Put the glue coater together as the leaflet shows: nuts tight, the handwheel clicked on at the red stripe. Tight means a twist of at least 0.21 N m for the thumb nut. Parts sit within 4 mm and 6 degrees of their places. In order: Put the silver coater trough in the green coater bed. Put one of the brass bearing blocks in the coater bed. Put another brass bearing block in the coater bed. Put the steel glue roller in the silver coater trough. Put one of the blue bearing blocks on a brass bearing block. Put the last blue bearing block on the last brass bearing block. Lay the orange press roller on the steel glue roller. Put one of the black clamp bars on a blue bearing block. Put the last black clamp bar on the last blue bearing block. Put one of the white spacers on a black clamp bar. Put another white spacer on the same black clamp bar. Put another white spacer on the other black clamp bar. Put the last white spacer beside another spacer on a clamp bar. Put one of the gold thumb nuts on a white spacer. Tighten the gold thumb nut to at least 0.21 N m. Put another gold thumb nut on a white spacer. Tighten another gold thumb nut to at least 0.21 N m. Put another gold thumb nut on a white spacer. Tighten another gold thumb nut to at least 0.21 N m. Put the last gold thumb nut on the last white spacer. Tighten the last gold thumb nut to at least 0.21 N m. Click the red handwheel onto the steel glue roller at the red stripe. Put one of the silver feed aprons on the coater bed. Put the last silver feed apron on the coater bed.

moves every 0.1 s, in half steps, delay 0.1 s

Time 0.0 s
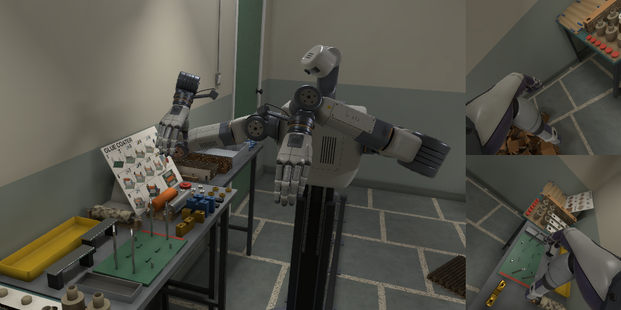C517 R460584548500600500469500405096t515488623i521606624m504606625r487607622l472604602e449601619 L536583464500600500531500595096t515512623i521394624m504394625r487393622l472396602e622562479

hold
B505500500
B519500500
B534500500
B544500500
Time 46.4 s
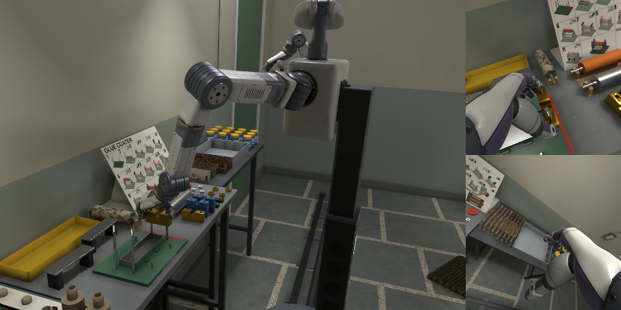C517 R551546730500600500408500540096t515488623i521606624m504606625r487607622l472604602e622562734 L443643546511590541595502469081t515499625i521403626m504402626r488408622l472407608e487527498

R501510501 L500506500e501512499
R501510501 L500506500e501512499
R500510500 L500506500e500510500
R500512500 L500506500e500510500
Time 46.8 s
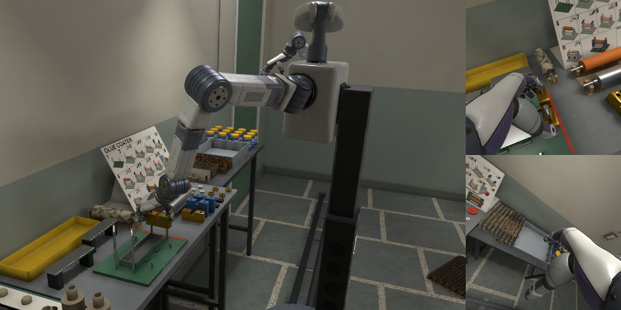C517 R551548730500600500408500540096t515488623i521606624m504606625r487607622l472604602e622564734 L443645546511590541595502469081t515499625i521403626m504402626r488408622l472407608e487529498

R503512500 L500508500e500512500
R503512500 L500508500e500512500
R501510501 L500508500e500512500
R500510500 L500506500e501512499
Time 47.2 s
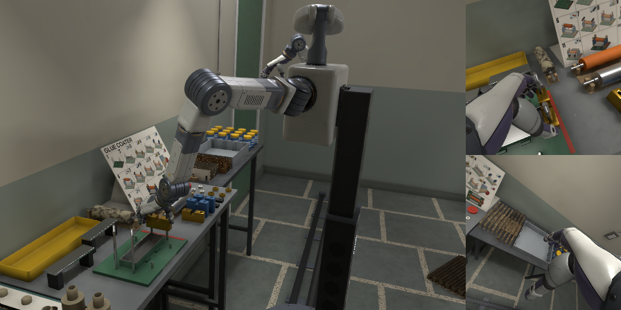C517 R551551730500600500408500540096t515488623i521606624m504606625r487607622l472604602e622567734 L443647546511590541595502469081t515499625i521403626m504402626r488408622l472407608e487532498

R500510500 L500506500e501512499
R501512501 L500506500e500512500
R501512501 L500508500e500512500
R501512501 L501508501e500512500
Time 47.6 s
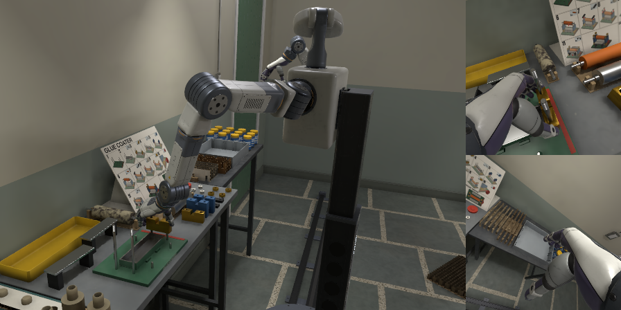C517 R551553730500600500408500540096t515488623i521606624m504606625r487607622l472604602e622569734 L443650546511590541595502469081t515499625i521403626m504402626r488408622l472407608e487534498

R501510501 L500506500e500512500
R501510501 L500506500e500512500
R503510500 L500506500e500512500
R501512499 L500506500e500512500
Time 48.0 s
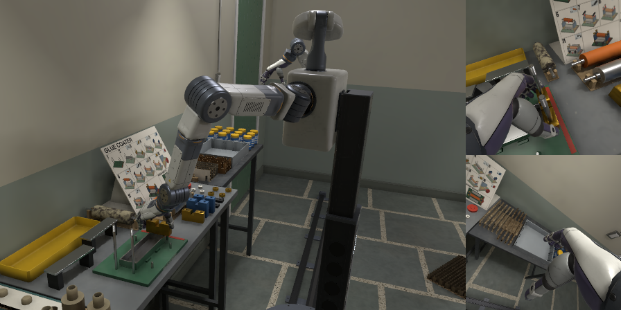C517 R551555730500600500408500540096t515488623i521606624m504606625r487607622l472604602e622572735 L443652546511590541595502470081t514499625i521403626m503402626r488408622l472407608e487536498

R500510500 L500506500e501510499
R501510501 L500506500e501510499
R501510501 L500506500e500510500
R501510501 L500504500e500510500
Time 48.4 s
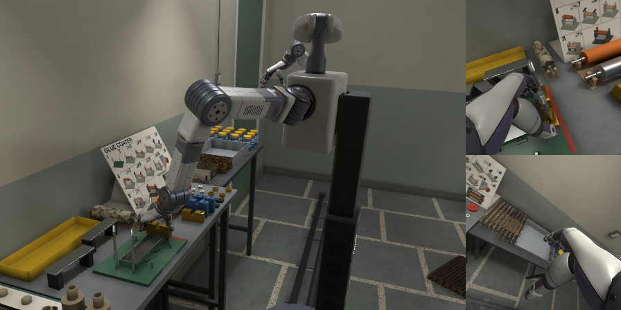C517 R551557730500600500408500540096t515488623i521606624m504606625r487607622l472604602e622574735 L443654546511590541595502469081t514499625i521403626m503402626r488408622l472407608e487538498

R500508500 L500504500e500508500
R501508501 L500504500e501508499
R503508500 L500504500e500508500
R503508500 L500504500e500508500
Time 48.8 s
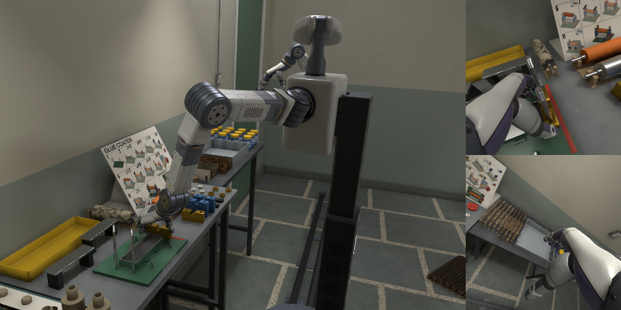C517 R551559730500600500408500540096t515488623i521606624m504606625r487607622l472604602e622576735 L443656546511590541595502469081t514499625i521403626m503402626r488408622l472407608e487540498

R500508500 L501504501e500508500
R500508500 L500502500e501506499
R501506501 L500502500e501506499
R501506501 L500504500e500506500
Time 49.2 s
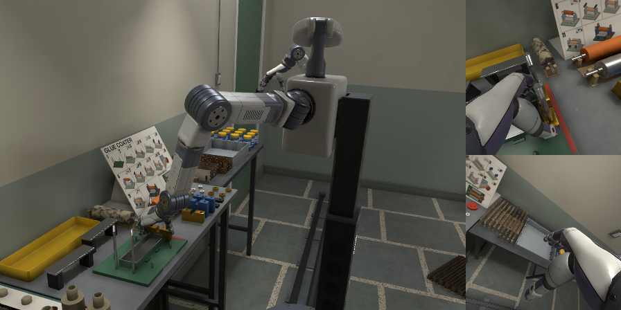C517 R551561730500600500408500540096t515488623i521606624m504606625r487607622l472604602e622577734 L443657546511590541595502469081t514499625i521403626m503402626r488408622l472407608e487541498

R500500500 L500496500
hold
hold
hold
